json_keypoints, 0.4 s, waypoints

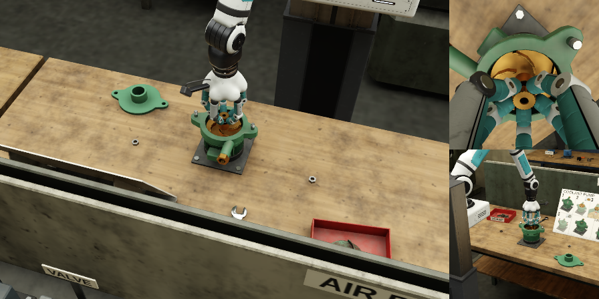R 477 -193 137, 0 0 -100, -97 26 0, 20, tips 0 -19 147, 18 -7 147, 11 14 147, -10 14 147, -17 -5 147. Base. Camera 1366 54 1090, -62 -17 -76, -27 96 1
{"arm": {"points": [477.0, -193.3, 256.9, 495.9, -198.6, 136.9, 457.5, -188.4, 137.0], "thumb": [0.0, -18.6, 146.6], "index": [17.8, -6.6, 146.5], "middle": [11.0, 14.0, 147.2], "ring": [-10.4, 13.6, 146.8], "little": [-17.2, -5.4, 146.5]}, "base": [0.0, 0.0, 0.000]}

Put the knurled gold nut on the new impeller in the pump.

{"arm": {"points": [477.1, -192.8, 256.2, 489.8, -196.3, 136.1, 463.5, -189.8, 136.2], "thumb": [0.0, -18.8, 145.8], "index": [18.0, -6.6, 145.7], "middle": [11.9, 14.2, 147.2], "ring": [-10.6, 14.6, 146.9], "little": [-18.3, -5.6, 146.6]}, "base": [0.0, -0.1, 0.000]}
